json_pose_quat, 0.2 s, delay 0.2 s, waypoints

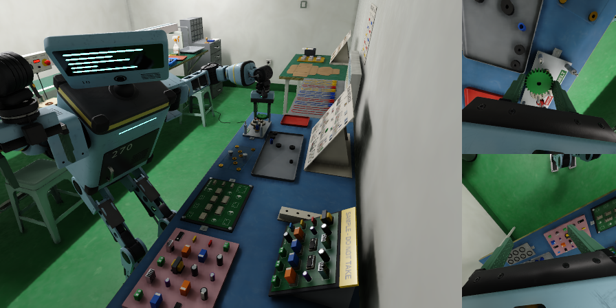R 378 -395 345, 0 0 -100, 0 100 0, 110. L 355 603 115, 0 0 -100, -92 -39 0, 54. Base. Camera 1027 -575 682, -51 69 -51, 81 59 -2
{"right": {"position": [0.378, -0.395, 0.345], "rotation": [0.001, 0.000, 1.000, 0.000], "gripper": 0.110}, "left": {"position": [0.355, 0.603, 0.115], "rotation": [0.000, -0.833, 0.554, -0.003], "gripper": 0.054}, "base": [0.000, 0.000, 0.000]}

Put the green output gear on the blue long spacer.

{"left": {"position": [0.328, 0.604, 0.100], "rotation": [-0.001, -0.862, 0.508, 0.000], "gripper": 0.044}, "base": [0.000, 0.000, -0.001]}
